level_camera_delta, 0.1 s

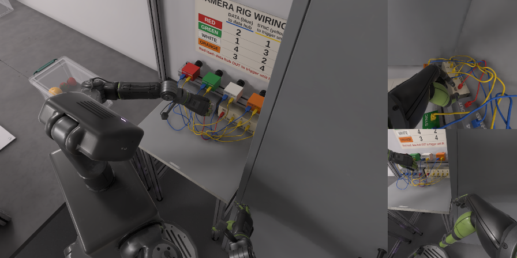R 101 950 313, -44 78 44, 71 1 70, 96, tips 15 -12 123, 21 106 124, 4 106 125, -13 107 122, -28 104 102. L 40 965 792, 35 79 50, -82 0 57, 8, tips 16 -30 124, 15 -63 126, 7 -44 74, -9 -40 66, -21 -39 59. Base. Camera 1085, -1 81 58, 100 1 0

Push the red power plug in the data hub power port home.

R500500500 L494461481500500500501t499501500i500500499m500500500r500500499l500500500 B500500500
